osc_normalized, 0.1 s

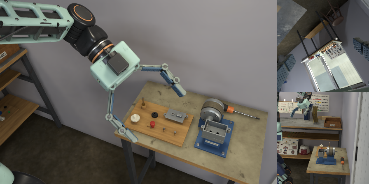R 230 -281 357, -43 -70 -57, 72 -65 25, 138. Base. Camera -95 -310 773, 69 15 -71, 14 -99 -8

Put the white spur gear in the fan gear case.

[0.031, 0.121, -0.073, 0.084, -0.032, -0.068, -1.00, 0.000, 0.000, 0.000]
